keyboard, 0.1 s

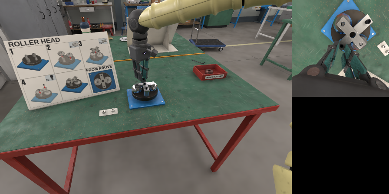R -24 341 585, 0 100 0, -77 0 -64, 19. Camera 1264, 0 64 77, 100 0 0

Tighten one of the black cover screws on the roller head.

-
